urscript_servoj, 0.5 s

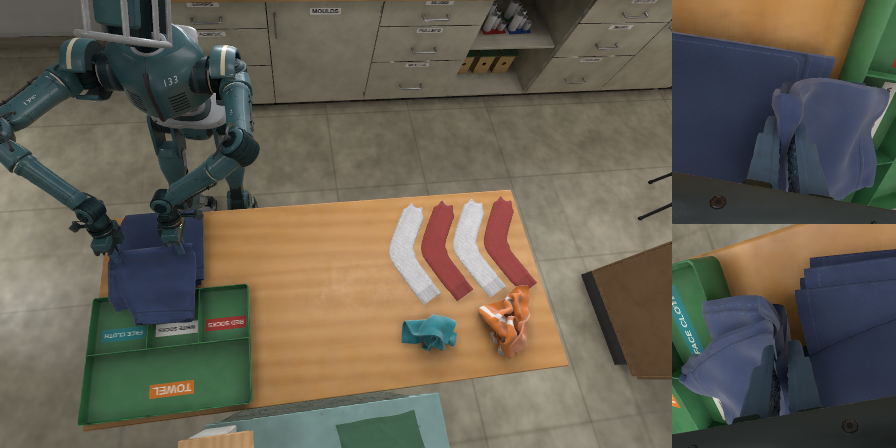R joints 101 30 -124 93 -105 50 -24, 565 -147 100, 40 4 -92, -91 -10 -40, 8. L joints 102 13 -124 93 -107 57 4, 535 51 99, 42 4 -91, 90 9 42, 9. Torso joints 411. Base. Camera 941 467 1323, -38 8 -92, 2 100 8
servoj([1.7706, 0.5209, -2.1635, 1.6208, -1.8264, 0.8644, -0.4264]) # right
rq_move(236) # right
servoj([1.7836, 0.2272, -2.1660, 1.6155, -1.8662, 0.9986, 0.0680]) # left
rq_move(235) # left
set_torso([0.411])
set_base([0.000, 0.000, 0.0000])

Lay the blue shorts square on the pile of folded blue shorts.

servoj([1.7180, 0.6046, -2.1531, 1.7883, -2.0777, 0.8808, -0.2263]) # right
rq_move(244) # right
servoj([1.7680, 0.2093, -2.2115, 1.7651, -2.0787, 1.0394, 0.3256]) # left
rq_move(244) # left
